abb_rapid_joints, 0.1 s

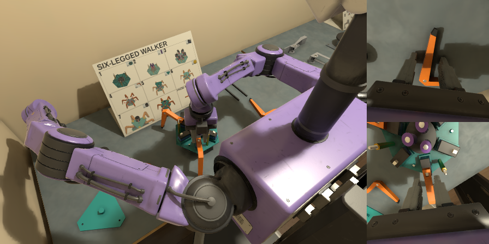R joints 82 7 100 112 -49 -126 0, 305 75 127, 0 0 -100, -51 -86 0, 26. L joints 109 41 29 54 -25 -76 -28, 599 475 18, -1 0 -100, 69 72 -1, 44. Torso joints 691. Base. Camera -47 360 745, 54 -35 -77, -56 -83 -2
T_ROB_R: MoveAbsJ [82.1,6.6,100.1,112.4,-49.1,-126.5,0.4], vmax, fine, tool0;
T_ROB_R: g_MoveTo 26.3;
T_ROB_L: MoveAbsJ [109.0,41.1,29.4,54.3,-25.2,-75.9,-27.6], vmax, fine, tool0;
T_ROB_L: g_MoveTo 44.5;
Set_torso [690.7];
Set_base [0.0,0.0,0.0];

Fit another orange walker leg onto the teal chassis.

T_ROB_R: MoveAbsJ [87.1,6.3,101.3,111.7,-44.0,-126.5,0.9], vmax, fine, tool0;
T_ROB_L: MoveAbsJ [108.5,40.9,29.4,54.2,-25.3,-75.2,-27.8], vmax, fine, tool0;
